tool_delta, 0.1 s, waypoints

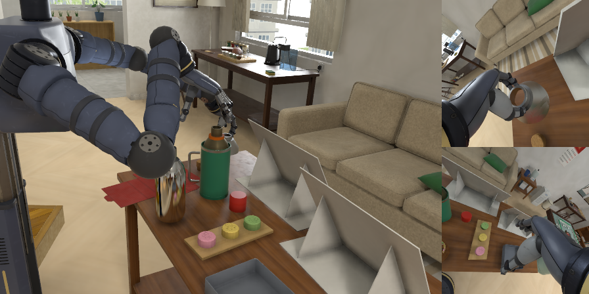R -28 321 989, 0 100 0, 98 0 20, 96, tips 15 -12 123, 21 106 124, 4 106 125, -13 107 122, -28 104 102. L 50 595 1591, -1 100 -1, -73 -1 -69, 47, tips 15 -13 124, 24 -75 125, 5 -75 125, -10 -43 56, -22 -42 51. Camera 749, 2 38 93, 100 -5 0

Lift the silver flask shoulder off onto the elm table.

R500501500 L500499565501500502485t502472495i499514497m501513496r500500500l501501501
